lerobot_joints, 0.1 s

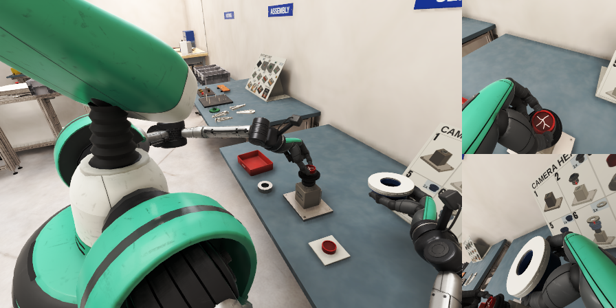R joints 20 47 -7 103 97 -37 42, 580 -205 187, 19 97 -18, 98 -20 -8, 68, tips 17 13 125, 25 89 126, 4 103 125, -12 103 122, -28 101 104. L joints 78 38 -72 110 35 -74 111, 583 28 153, 26 -51 -82, -88 -47 2, 20, tips 15 -21 124, 15 -69 125, 6 -44 68, -10 -40 60, -21 -40 55. Torso joints 220. Base. Camera 18 -399 596, 47 73 -49, 81 -58 -8
{"right_j1.pos": 20.5, "right_j2.pos": 47.4, "right_j3.pos": -6.6, "right_j4.pos": 103.3, "right_j5.pos": 96.7, "right_j6.pos": -37.2, "right_j7.pos": 41.9, "right_grip.pos": 71, "right_thumb_x.pos": 17.4, "right_thumb_y.pos": 12.8, "right_thumb_z.pos": 124.5, "right_index_x.pos": 25.0, "right_index_y.pos": 88.7, "right_index_z.pos": 126.3, "right_middle_x.pos": 4.0, "right_middle_y.pos": 103.0, "right_middle_z.pos": 125.3, "right_ring_x.pos": -12.5, "right_ring_y.pos": 103.2, "right_ring_z.pos": 121.7, "right_little_x.pos": -27.6, "right_little_y.pos": 100.7, "right_little_z.pos": 104.3, "left_j1.pos": 77.6, "left_j2.pos": 38.3, "left_j3.pos": -71.5, "left_j4.pos": 110.4, "left_j5.pos": 34.6, "left_j6.pos": -74.3, "left_j7.pos": 110.6, "left_grip.pos": 21, "left_thumb_x.pos": 15.2, "left_thumb_y.pos": -21.2, "left_thumb_z.pos": 124.1, "left_index_x.pos": 15.2, "left_index_y.pos": -68.8, "left_index_z.pos": 124.7, "left_middle_x.pos": 6.4, "left_middle_y.pos": -43.6, "left_middle_z.pos": 67.9, "left_ring_x.pos": -9.7, "left_ring_y.pos": -39.9, "left_ring_z.pos": 60.3, "left_little_x.pos": -21.2, "left_little_y.pos": -39.6, "left_little_z.pos": 55.0, "t1.pos": 220.0, "forward.pos": 0.0, "left.pos": 0.0, "turn_left.pos": 0.0}

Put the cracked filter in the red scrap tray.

{"right_j1.pos": 20.4, "right_j2.pos": 47.4, "right_j3.pos": -6.6, "right_j4.pos": 103.4, "right_j5.pos": 96.7, "right_j6.pos": -37.1, "right_j7.pos": 42.0, "right_grip.pos": 55, "right_thumb_x.pos": 21.7, "right_thumb_y.pos": 42.8, "right_thumb_z.pos": 118.2, "right_index_x.pos": 22.7, "right_index_y.pos": 65.0, "right_index_z.pos": 125.0, "right_middle_x.pos": 4.0, "right_middle_y.pos": 102.6, "right_middle_z.pos": 125.3, "right_ring_x.pos": -12.5, "right_ring_y.pos": 103.1, "right_ring_z.pos": 121.7, "right_little_x.pos": -27.8, "right_little_y.pos": 102.2, "right_little_z.pos": 103.9, "left_j1.pos": 78.4, "left_j2.pos": 38.5, "left_j3.pos": -70.6, "left_j4.pos": 111.0, "left_j5.pos": 35.7, "left_j6.pos": -75.8, "left_j7.pos": 110.4, "left_grip.pos": 6, "left_thumb_x.pos": 16.2, "left_thumb_y.pos": -32.7, "left_thumb_z.pos": 122.0, "left_index_x.pos": 16.6, "left_index_y.pos": -56.9, "left_index_z.pos": 121.9, "left_middle_x.pos": 6.4, "left_middle_y.pos": -43.6, "left_middle_z.pos": 65.8, "left_ring_x.pos": -9.7, "left_ring_y.pos": -40.0, "left_ring_z.pos": 58.1, "left_little_x.pos": -20.2, "left_little_y.pos": -40.6, "left_little_z.pos": 53.6, "t1.pos": 220.1, "forward.pos": -0.1, "left.pos": -0.1, "turn_left.pos": 0.0}
